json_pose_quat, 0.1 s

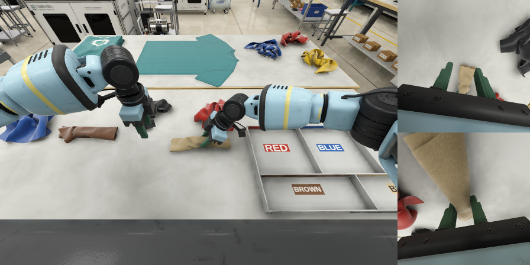R 515 -19 850, 0 47 -88, -100 0 0, 28. L 481 171 973, 0 0 -100, 100 1 0, 44. Base. Head 0 52. Camera 162 0 1360, 62 0 -79, 0 -100 0
{"right": {"position": [0.515, -0.019, 0.850], "rotation": [0.171, -0.686, 0.685, 0.173], "gripper": 0.028}, "left": {"position": [0.481, 0.171, 0.973], "rotation": [0.000, 0.704, 0.710, -0.001], "gripper": 0.044}, "base": [0.000, 0.000, 0.000], "head": [0.000, 0.908]}

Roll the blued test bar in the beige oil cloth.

{"right": {"position": [0.517, -0.019, 0.850], "rotation": [0.172, -0.686, 0.685, 0.173], "gripper": 0.018}, "head": [-0.001, 0.907]}
